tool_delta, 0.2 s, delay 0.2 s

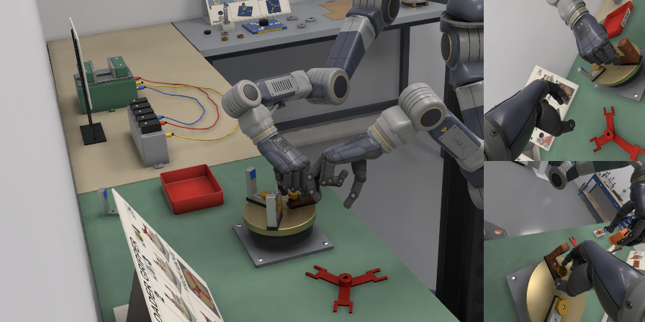R 58 713 1279, 0 100 0, 80 0 -61, 18, tips 15 24 124, 15 69 125, 6 43 74, -10 40 66, -21 39 59. L 125 631 1101, -28 93 -22, 94 23 -24, 42, tips 15 -18 125, 24 -76 125, 6 -75 125, -10 -40 66, -21 -39 59. Base. Camera 1673, -3 44 90, 100 8 0

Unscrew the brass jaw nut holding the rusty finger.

R500500500500500500490t500507500i500491500m500500500r500500500l500500500 L500500500500500500501t500500500i500500500m500499500r500500500l500499499
